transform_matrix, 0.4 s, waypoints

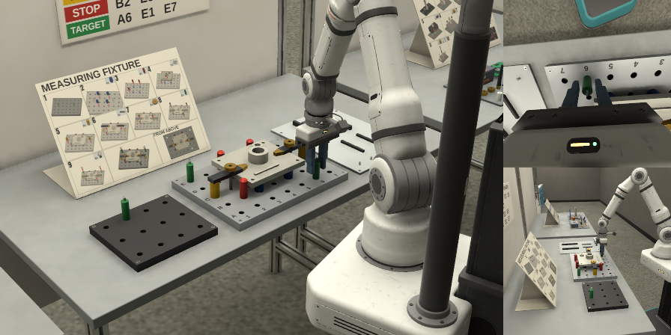R 394 -257 57, 0 0 -100, 26 97 0, 30. Camera -390 1185 949, 49 -72 -48, -83 -56 0
matrix: -0.967 0.256 -0.005 0.394 0.256 0.967 0.004 -0.257 0.006 0.003 -1.000 0.057; gripper: 0.030

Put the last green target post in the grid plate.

matrix: -0.967 0.256 -0.005 0.401 0.256 0.967 0.004 -0.248 0.006 0.003 -1.000 0.120; gripper: 0.033
